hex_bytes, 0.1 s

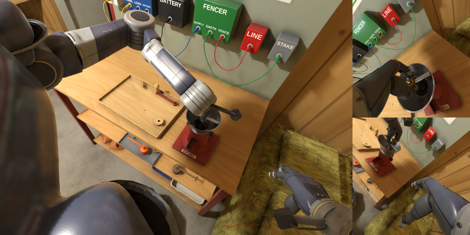R 282 468 99, 0 100 0, 21 0 98, 96, tips 15 -12 123, 21 106 124, 4 106 125, -13 107 122, -28 104 102. L 130 518 389, -1 100 2, -44 2 -90, 12, tips 17 -31 124, 24 -57 126, 6 -59 125, -10 -43 56, -22 -42 51. Base. Camera 732, 4 81 59, 100 -5 0

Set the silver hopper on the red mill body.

8008008008008008000008008008008008008008008008008008008008008008008017FF80F800800800FEF800800800800800800800800800800800800800800800800800800
